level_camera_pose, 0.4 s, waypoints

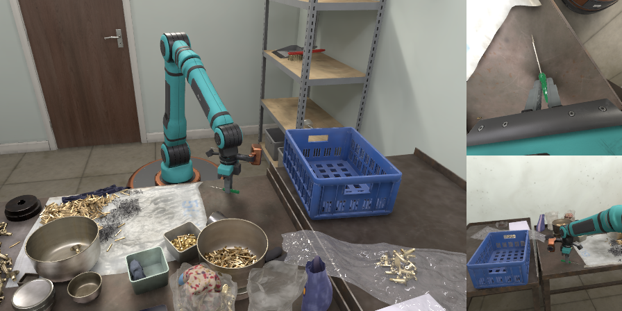R -13 738 1099, 0 100 0, 32 0 95, 12. Camera 1511, 0 47 88, 100 -1 0
R497684525500600500532500595012

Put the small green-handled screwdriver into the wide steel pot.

R493666522500600500532500595001
